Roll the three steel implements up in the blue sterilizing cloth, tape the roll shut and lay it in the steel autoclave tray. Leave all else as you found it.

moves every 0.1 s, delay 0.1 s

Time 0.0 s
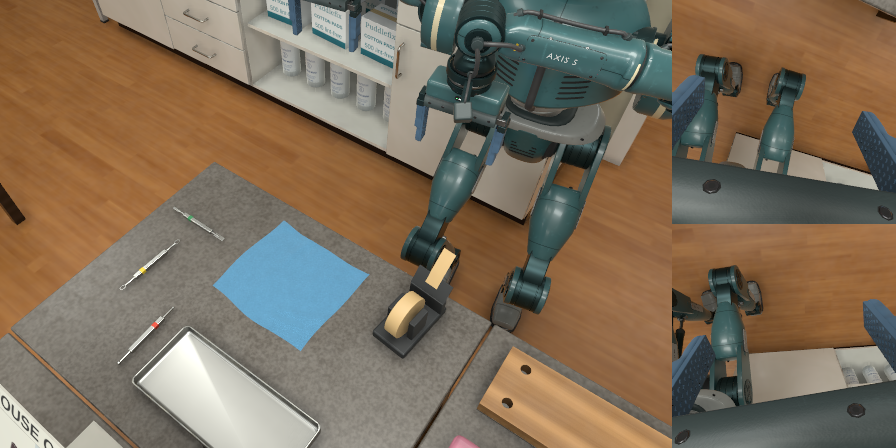C551 R494648481500600500412500548110e500614553 L548656415501600500412501547110e621613400

hold
B501499500
B504495500
B508491500
B513486500
B517481500
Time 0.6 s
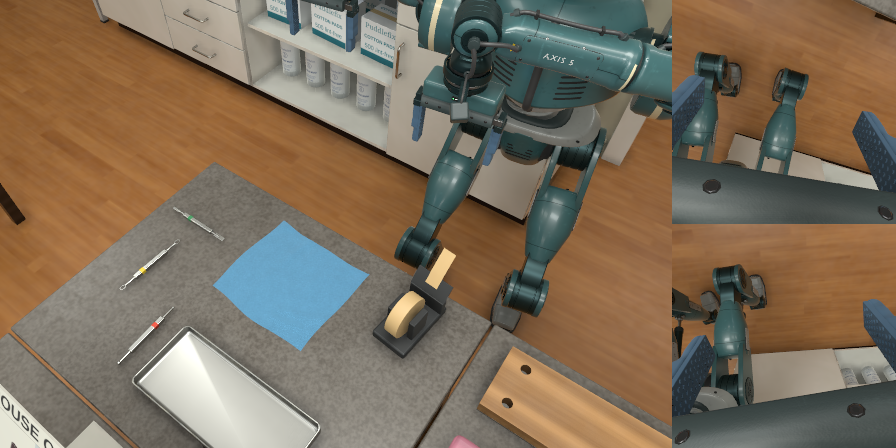C551 R490648480500600500412500548110e495614552 L545655414501600500412500547110e616613399

B520477500
B523473500
B526470500
B529468500
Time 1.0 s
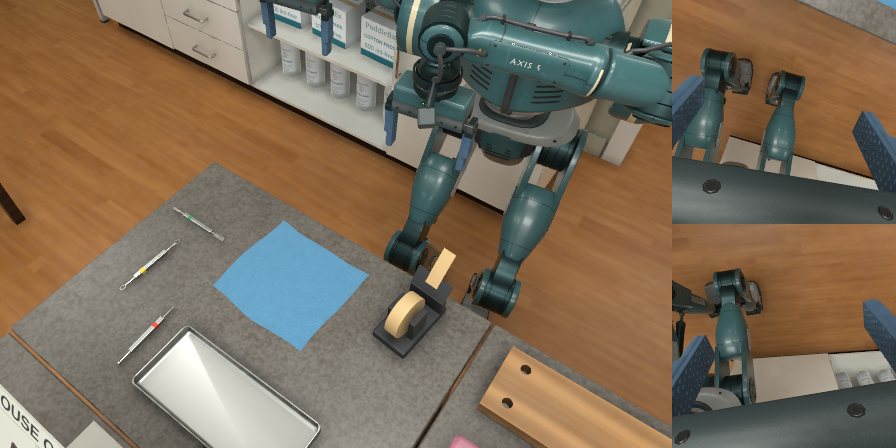C551 R477648477500600500412500548110e481614549 L531655411501600500412500547110e602613396

B531465500
B532464501
B533462501
B533462500
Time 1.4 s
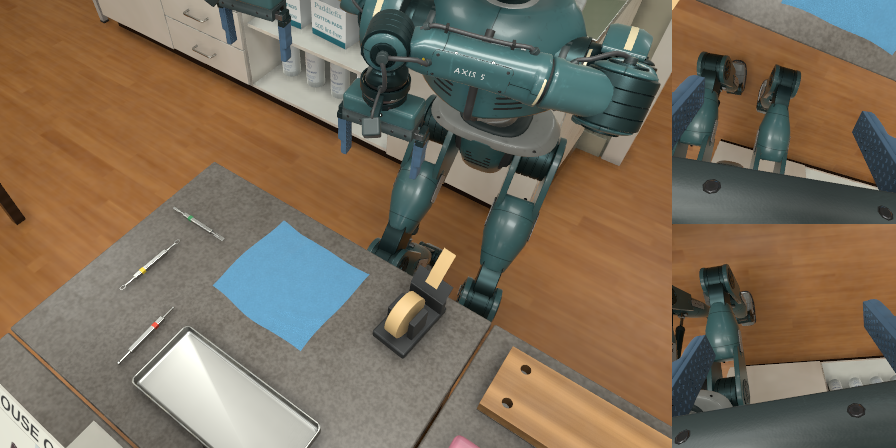C551 R458648472500600500412500548110e461614544 L512655406501600500412501547110e582613391

B534461500
B534462500
B532464500
B530466500
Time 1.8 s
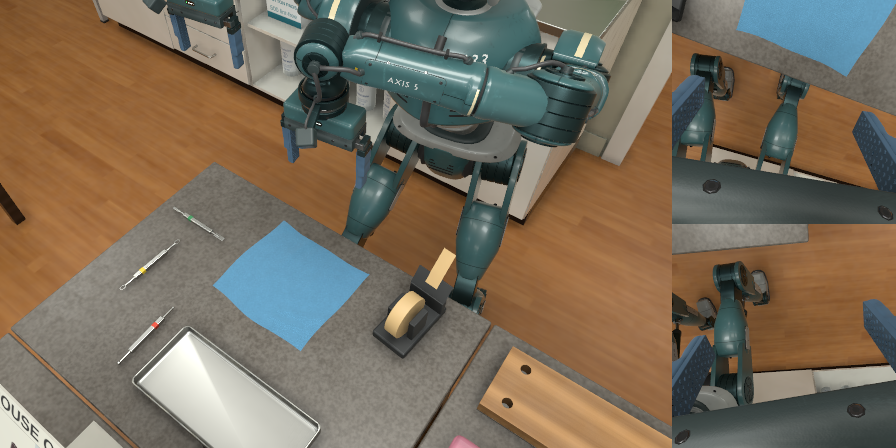C551 R436648467500600500412500548110e440614539 L491656401501600500412501547110e561613386

B528468500
B526470500
B523474500
B519478500
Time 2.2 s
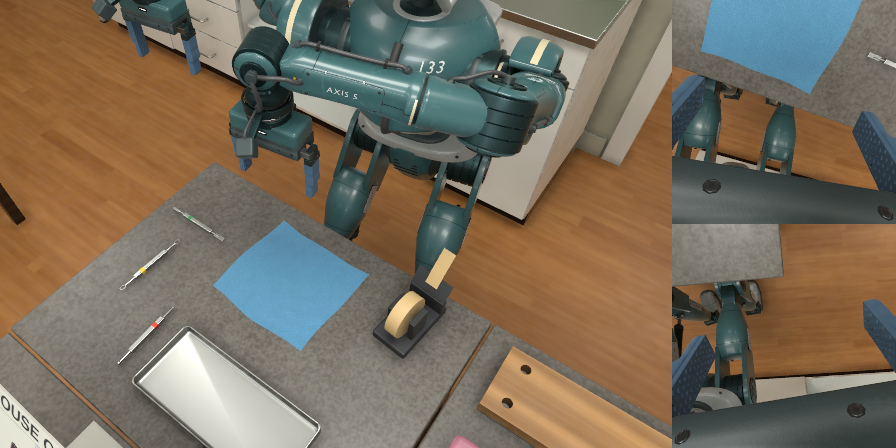C551 R419649463500600500412500548110e424614536 L473656398501600500412501547110e544613383

B515483500
B512487501
B508491501
hold
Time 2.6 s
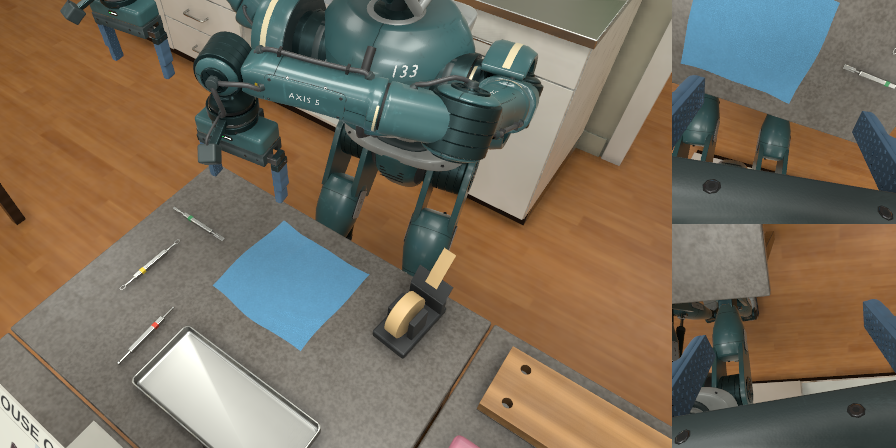C551 R410648461500600500412500548110e416614533 L464656395501600500412501547110e537613381

hold
hold
hold
hold
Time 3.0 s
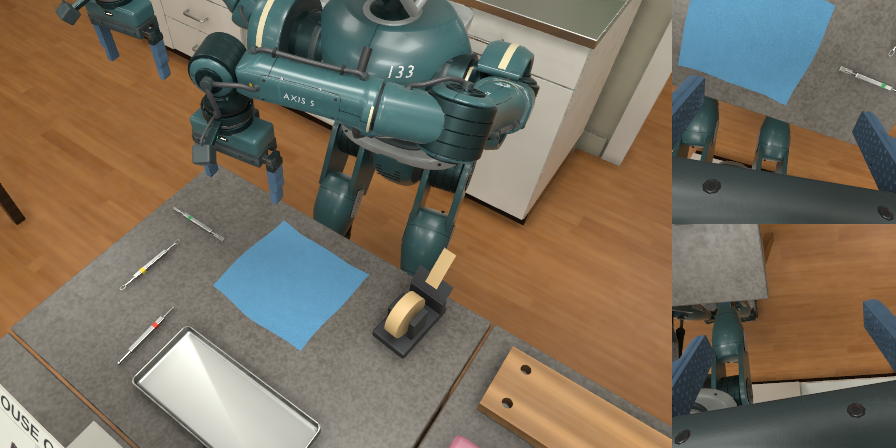C551 R410648461500600500412500548110e416614534 L464655395501600500412501547110e537613381

hold
hold
R505505494496503494460 L510511489500512500460
R511511487491506488460 L519522478500524500460
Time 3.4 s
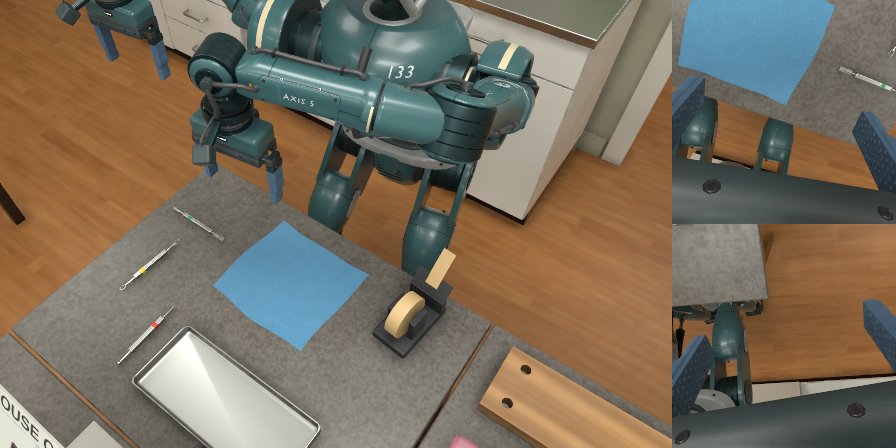C551 R410649460503600498413504549109e415616534 L465657394501600500415501553107e538614379

R518513478486508481460 L523527473500529500460
R523512473483510476460e484540503 L523526474500530500460
R526508470484512473460 L523526474500530500460
R528503468485512472462 L524527473500529500460e526518484
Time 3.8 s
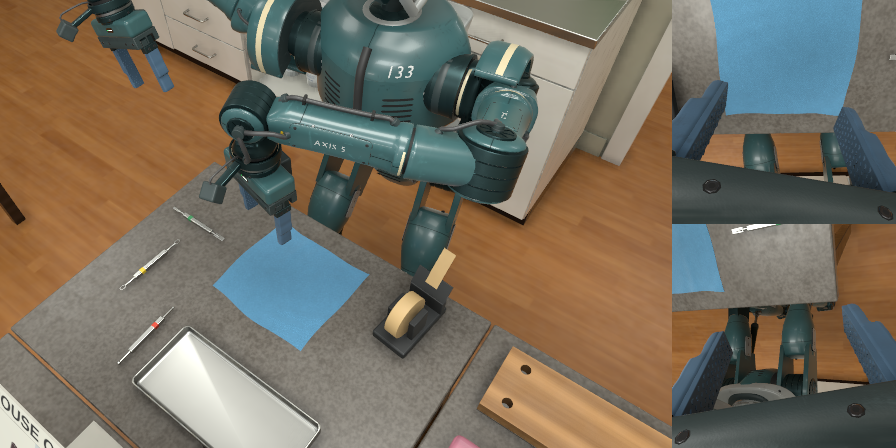C551 R419654450533591473429542556073e409631534 L475668382500600500446500584071e549623370

R528497467487512470500 L524527473500529500460e525516487
R527491467488512469500 L523526474499530500460
R525486468491512469500 L523526474499530500500
R523481469493511469500 L523526474500529500500
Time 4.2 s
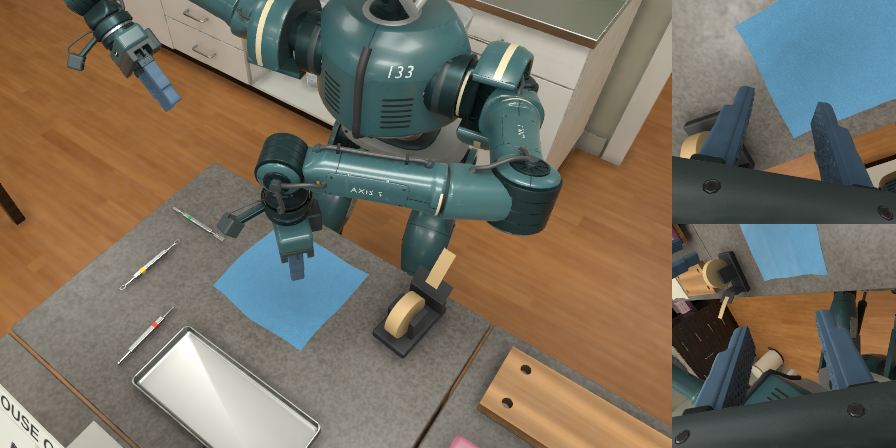C551 R431651436560563451466576556044e406638534 L485680371500600500486500599035e560631365

R520478469495511468500 L524526474500529499500
R517477469497511467500 L524527473500530499500
R514476471499510468500 L523526473500530500500
R511475472501509467500 L523527473499530500500e524513498
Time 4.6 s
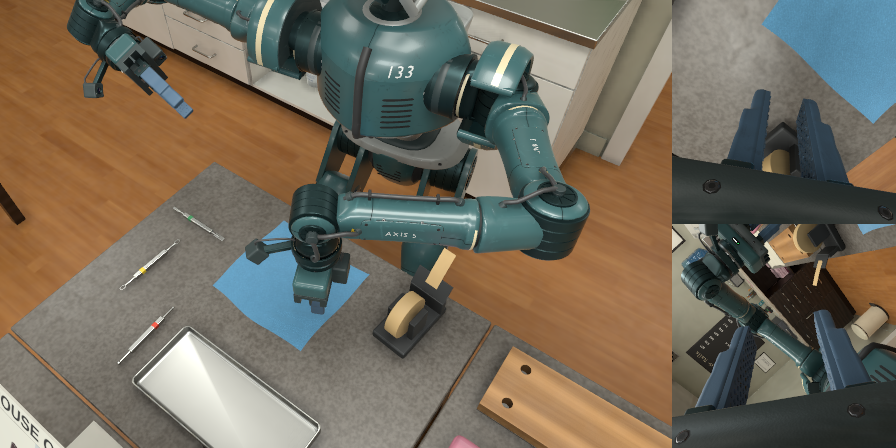C551 R438642423573528438513583554044e403644530 L495691360500600501529499596022e571640362

R507475473503509467500 L524526474499529500500
R504477473505508467500 L522524476500528500500
R502479472507508468500 L514515484500518500500
R499482472509507468500 L505506494
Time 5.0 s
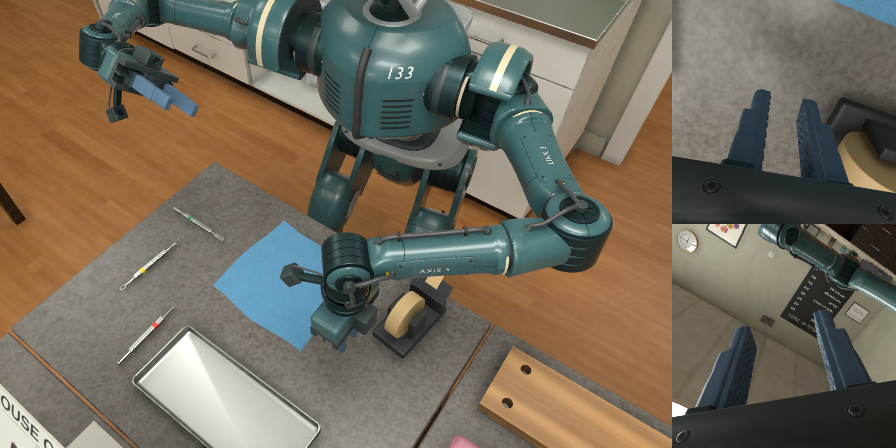C551 R440632411571497430556562554044e399654522 L504701350500600501562500579022e578644362

R497486473511507468500
R495489473512507469500
R494494472513507470500
R492498472515507470500
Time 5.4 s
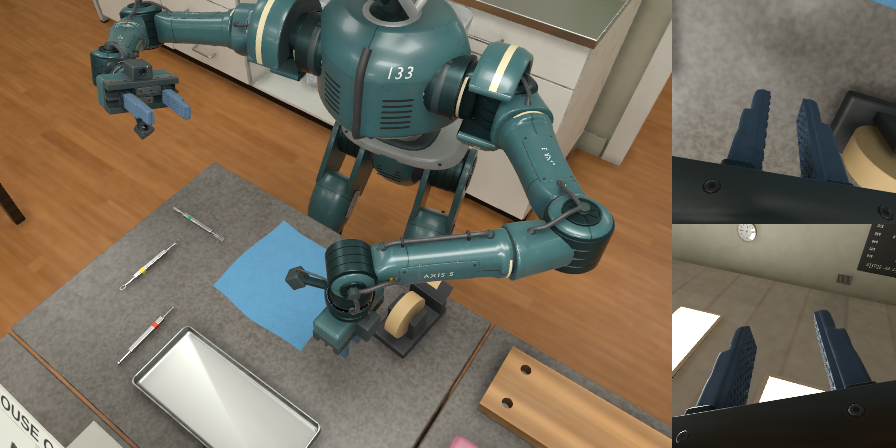C551 R438628399558480421582520554044e397661513 L504701350500600500562500578022e578644362

R491503473516507470500
R491507474517507471500
R491513475518507472500
R491517476519507473500
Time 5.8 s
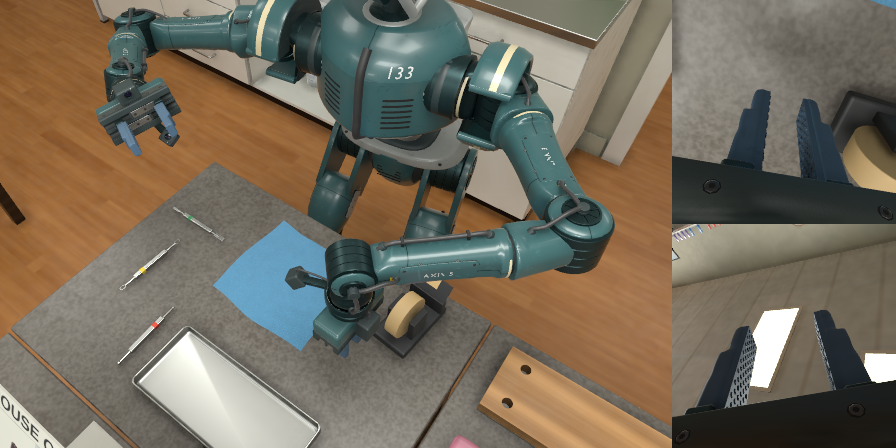C551 R435631388540479411585471544044e396659508 L504701350500600500562500578022e578644362

R491521478520507474500
R491524481520508475500e497474491
R491530483521509475500
R492535486522509476500
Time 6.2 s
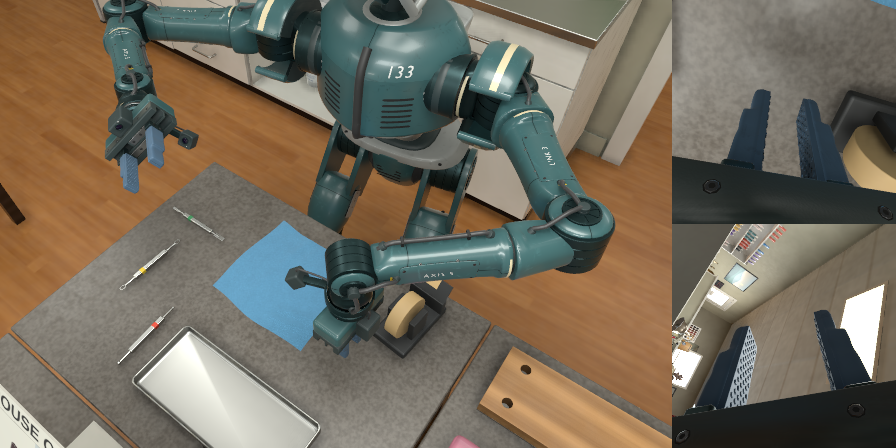C551 R431641379523494403569431521044e394649504 L504701350500600500562500578022e578644362

R493537489523510476500
R494539493524511477500
R495541498524512478500
R496542502524513479500
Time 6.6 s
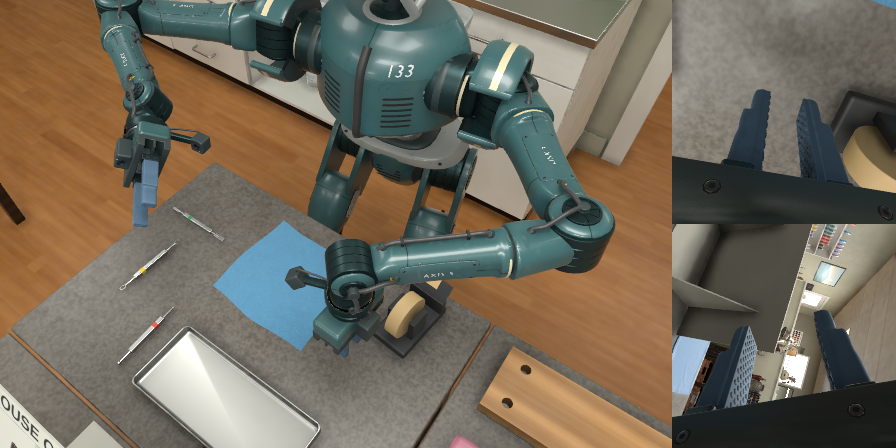C551 R428657377510522403542410484044e394643500 L504701350500600500562500578022e578644362

R497543507524513480500
R497543511525514481500
R498543517526515482500
R499541522526516483500
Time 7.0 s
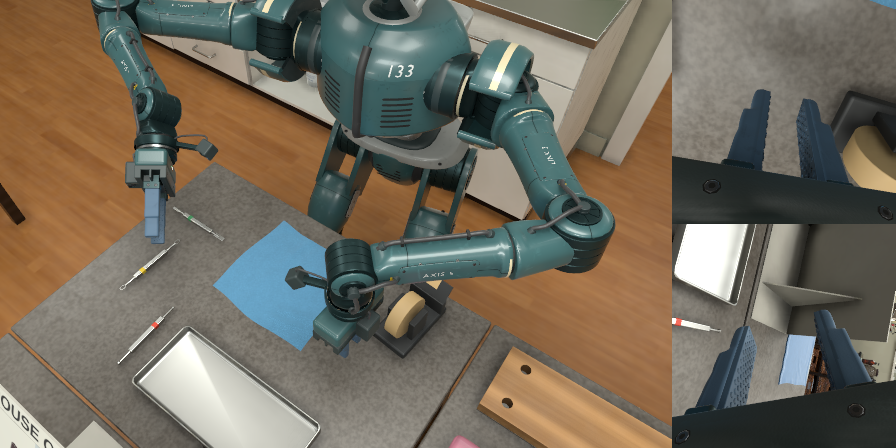C551 R427676382501554416508416447044e394641496 L504701350500600500562500578022e578644362

R500539527526516485500
R500538532526516486500
R501535537527517488500
R502531541528517489500
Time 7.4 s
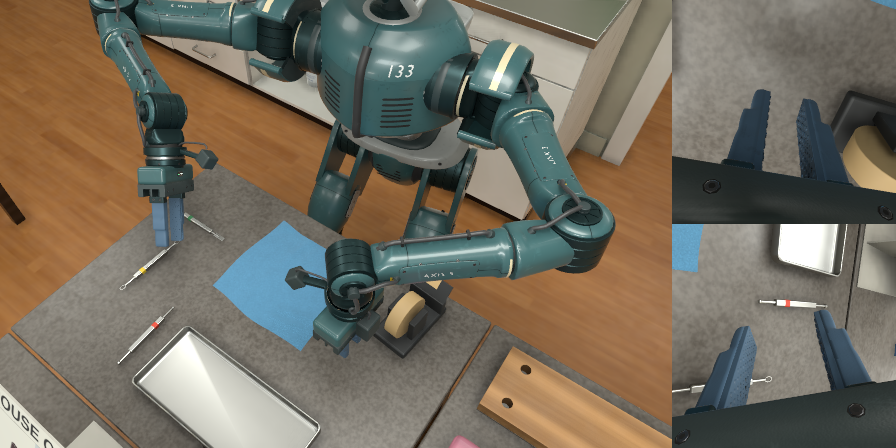C551 R427692395498581442476443421044e394641494 L504701350500600500562500578022e578644362

R503526545528517491500e501493496
R503522548528517492500
R503515546527516494500
R503510542524514496500
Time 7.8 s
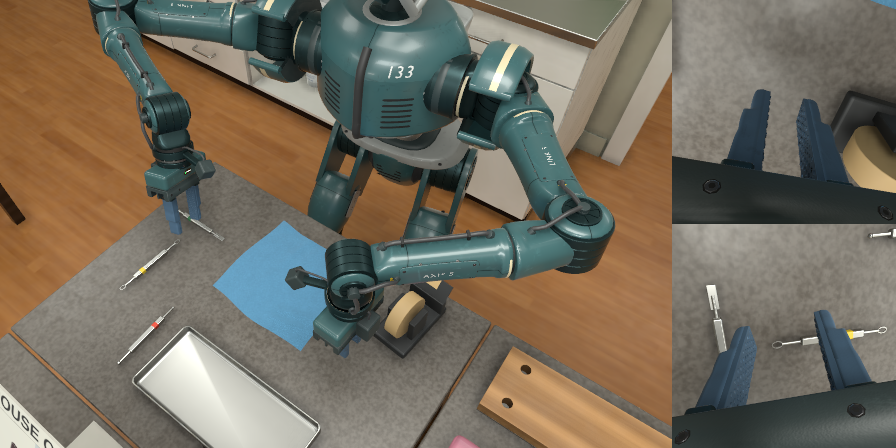C551 R429701415499598479450481415044e395639493 L504701350500600500562500578022e578644362

R502505533518510498500
R501502524513506499500
R501501513507503499500
hold
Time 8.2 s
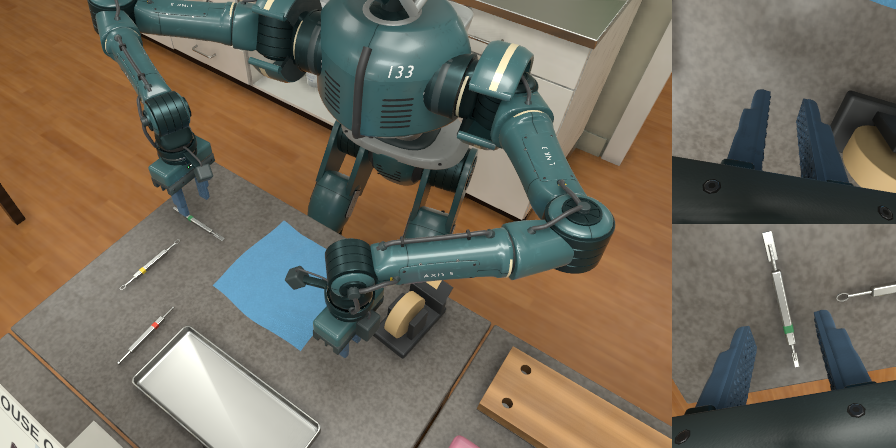C551 R430702426500600499441499419044e395639493 L504701350500600500562500578022e578644362

R500500500501500500500
hold
hold
R495519500500500500482
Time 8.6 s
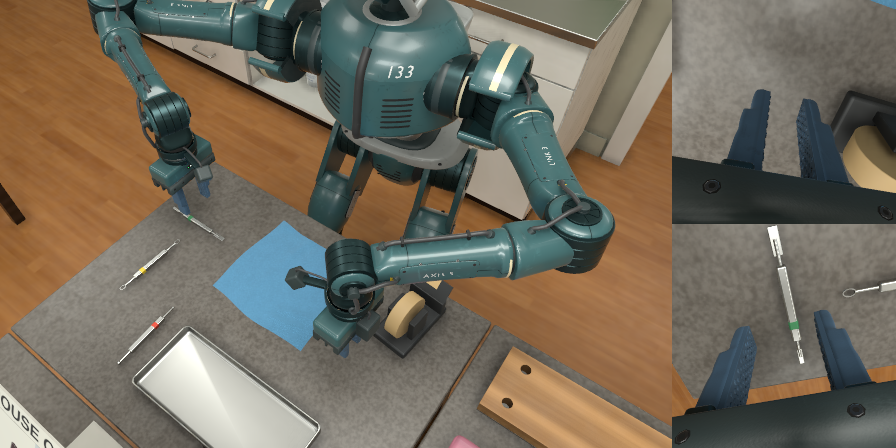C551 R430702426500600500441500419044e395639492 L504701350500600500562500578022e578644362

R491537500e498511501
R493540501e498510500
R497532500
R500522500
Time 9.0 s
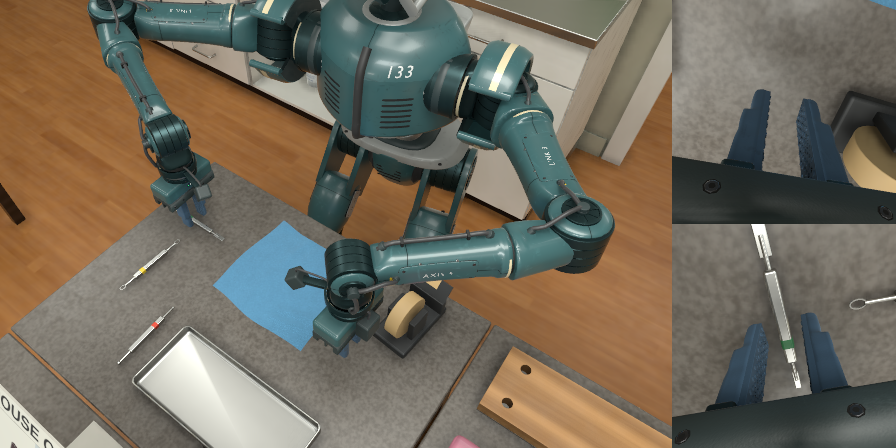C551 R427717427500600501441500419026e394643491 L504701350500600500562500578022e578644362

R500515500
R500507500499500500500
hold
hold
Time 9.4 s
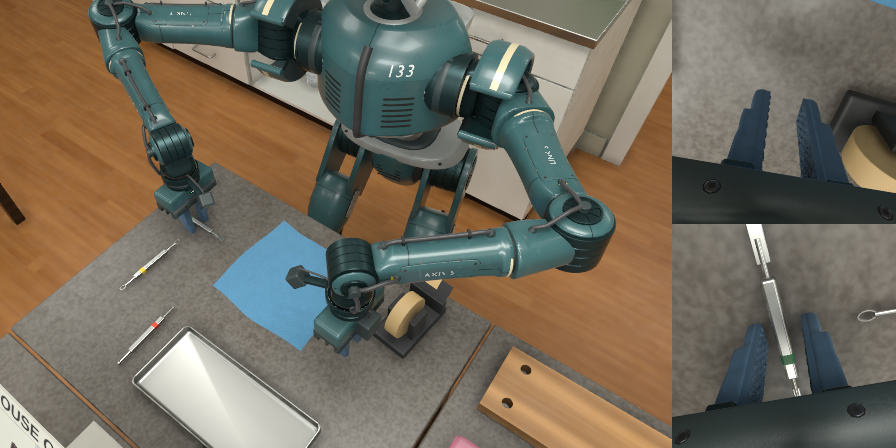C551 R427719426500600500441500419026e394644491 L504701350500600500562500578022e578644362

hold
R500504500
R500500500500500500474
hold
R499499499499500500500
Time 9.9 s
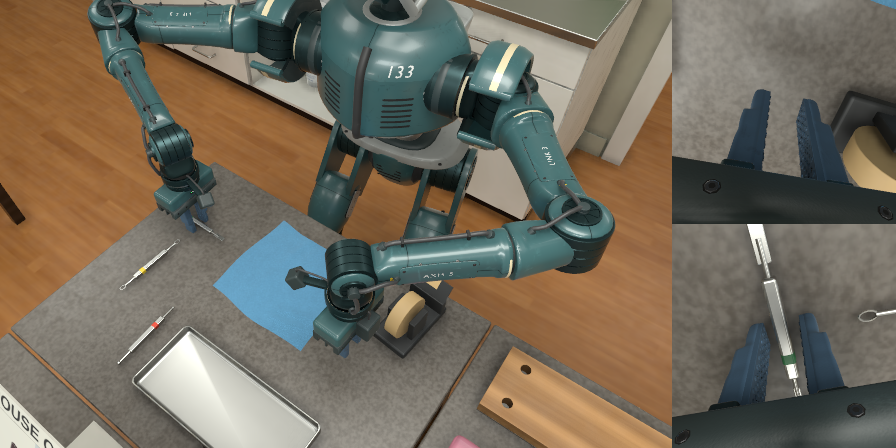C551 R427719427500600501441501419015e394644490 L504701350500600500562500578022e578644362

hold
hold
hold
R501497500
R503483499
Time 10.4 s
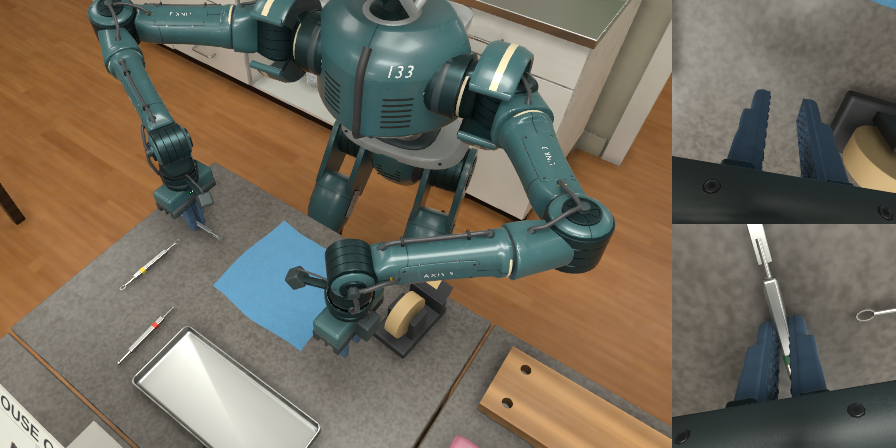C551 R427719426500600500441500419009e394644491 L504701350500600500562500578022e578644362

R507471495
R523475482e504484473
R539487470500501500500
R547496464501502500500
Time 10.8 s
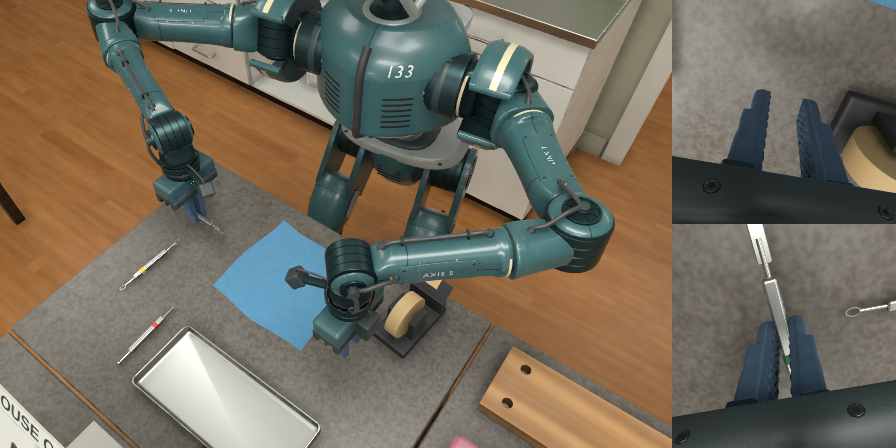C551 R434709421500600500441500419009e396638481 L504701350500600500562500578022e578644362

R549499462
R550500461500501499500e524494439
R550500461499501499500e530494442
R550500461499501500500
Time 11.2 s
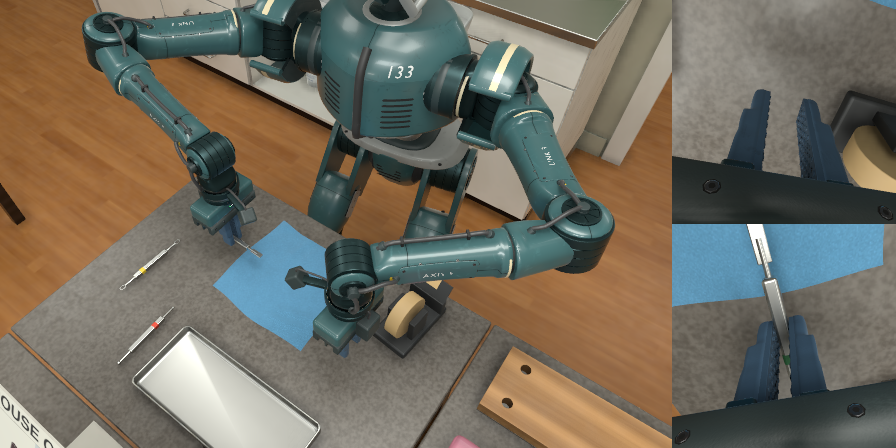C551 R454709405500600501439501420009e406636454 L504701350500600500562500578022e578644362

R547502462499502500500
R537511470
R525521480
R512523490
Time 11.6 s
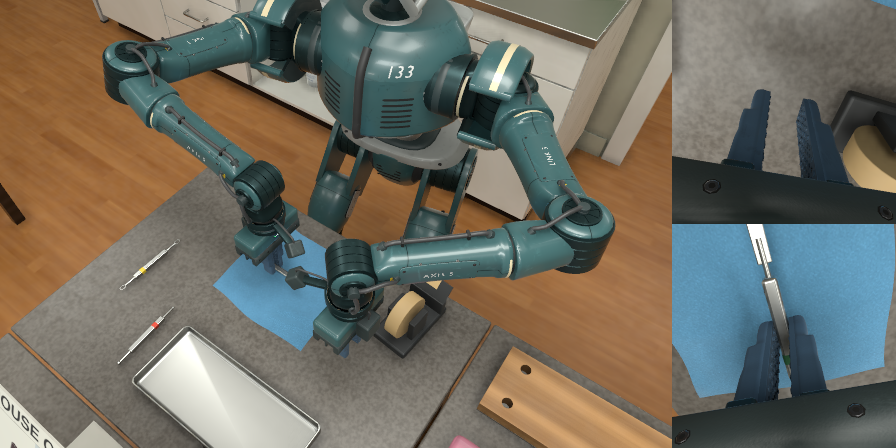C551 R472712391499600500438500421009e418639438 L504701350500600500562500578022e578644362

R503519497
R499511500
hold
hold
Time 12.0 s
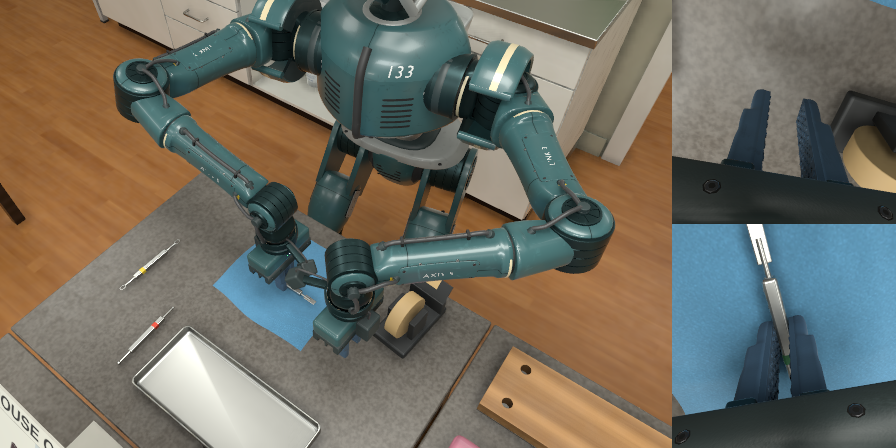C551 R474718389500600500438499422009e419642436 L504701350500600500562500578022e578644362

hold
R500500500500500500510
R500500500500500500507
hold
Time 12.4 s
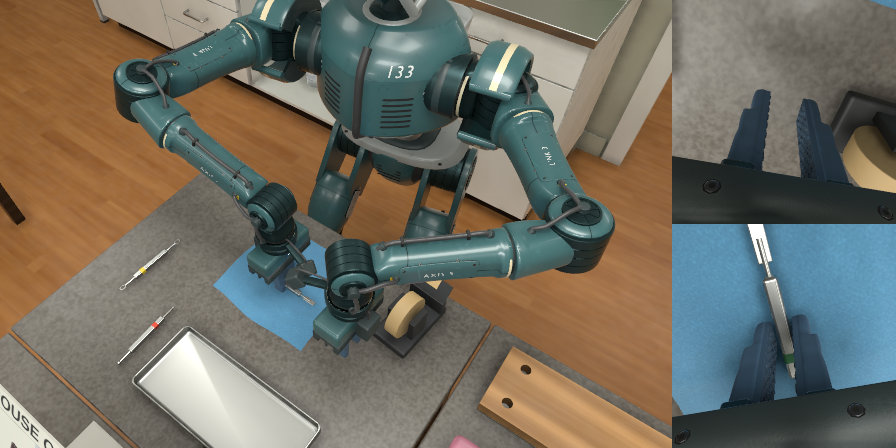C551 R474718389500600499438499422016e419642436 L504701350500600500562500578022e578644362

hold
R498492499501502500512e499493502
R495477498501506500500e497486505
R485472493500514500500e494484509
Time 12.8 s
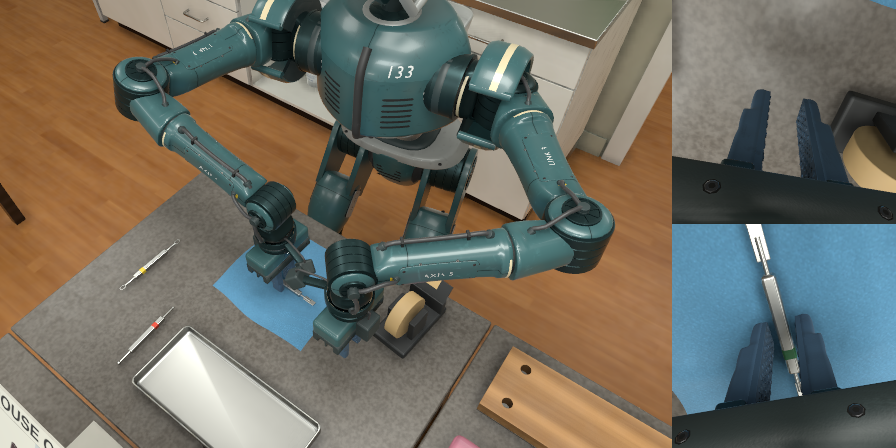C551 R473714389500600500435500424027e419639437 L504701350500600500562500578022e578644362

R471481488500523500500e490491512
R461492483500528500500e489497512
R457497481500530499500e490501510
R456499481500530500500e492503508
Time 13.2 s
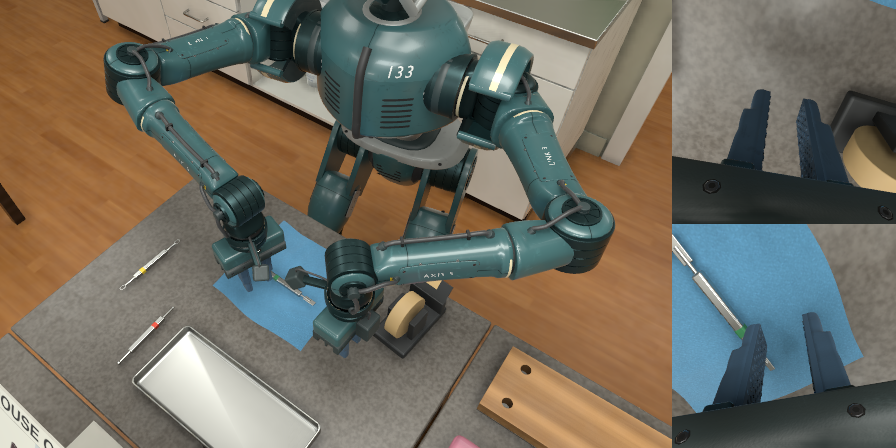C551 R458709383500600500411500454028e415637442 L504701350500600500562500578022e578644362

R455500481500531500500e494503506
R456501481500530500500e497502503
R456500480500530500500
R456500480500530500500
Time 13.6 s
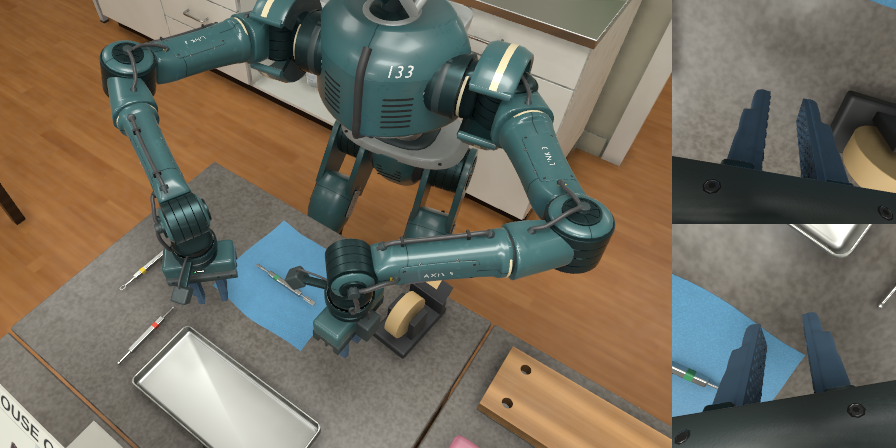C551 R439709375500600500400500497028e413638443 L504701350500600500562500578022e578644362

R456500480500531500500
R456500481500530500500
R456501480499530500500
R464508483499526500500
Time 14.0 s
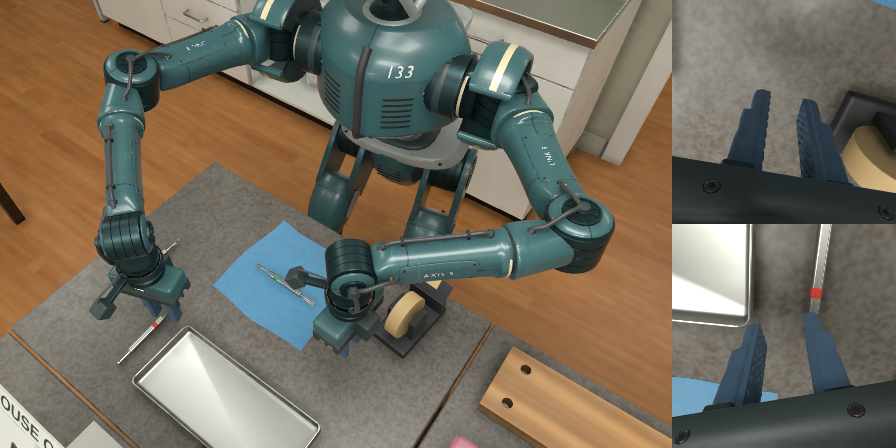C551 R420709367501600500409500541028e415642441 L504701350500600500562500578022e578644362

R478519490500517501500e508512491
R490525495500509501500e506511493
R497521498
R500513499
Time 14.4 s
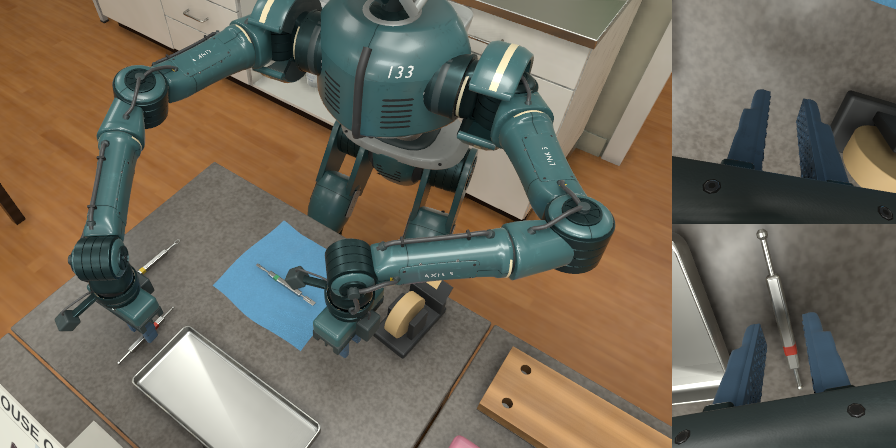C551 R414717364500600501417500556028e418647437 L504701350500600500562500578022e578644362

R500506500
hold
R500500500
hold
R500499500500500500472
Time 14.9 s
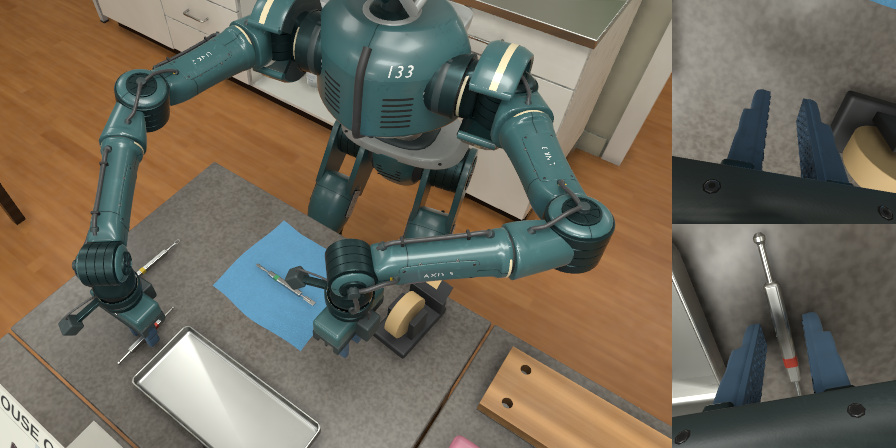C551 R414719364500600500417500556028e418648437 L504701350500600500562500578022e578644362

hold
R500500500
hold
hold
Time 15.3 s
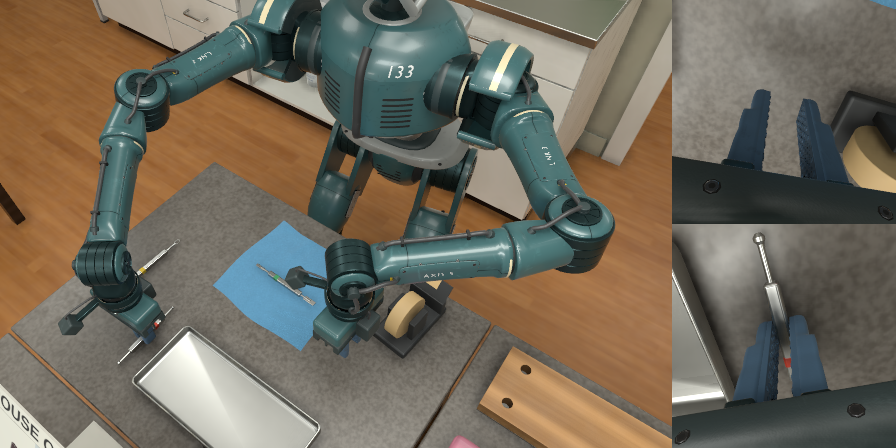C551 R414719364500600500417500556010e418648437 L504701350500600500562500578022e578644362

hold
R501492500500499500500
R503477501500497500500
R511471504500490500500
R525479509500480500500
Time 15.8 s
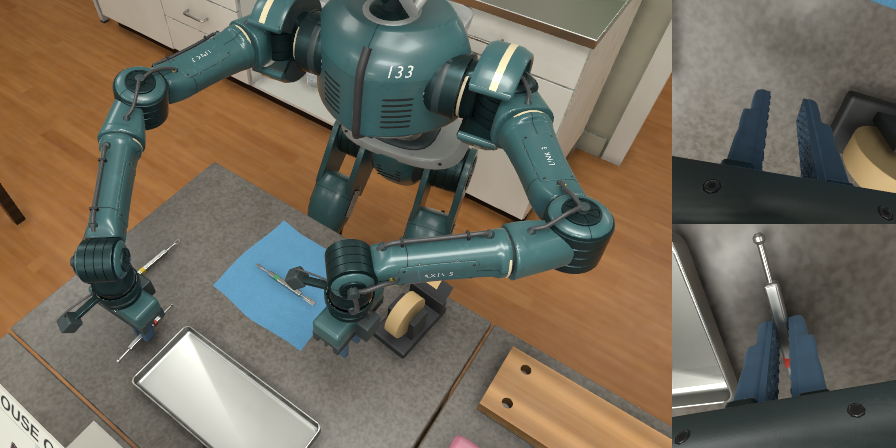C551 R415713364500600500415500553009e416644439 L504701350500600500562500578022e578644362

R536490514500472500500e493486509
R539496515500470500500
R541499516500469500500
R541501515500470500500
